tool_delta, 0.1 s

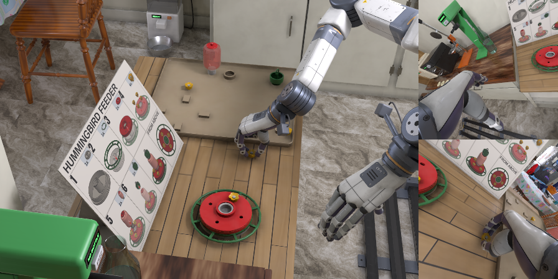R 117 1077 1177, 0 100 1, -97 0 25, 16, tips 15 31 124, 24 61 125, 6 62 125, -10 40 61, -21 40 55. L 268 827 721, 0 100 0, 94 0 35, 96, tips 15 12 123, 21 -106 124, 4 -106 125, -13 -107 122, -28 -104 102. Base. Camera 1099, 0 66 75, 100 0 0

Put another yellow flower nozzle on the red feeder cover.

R500500500500500500485t502523492i498490497m500489495r500500498l500500498 L500500500
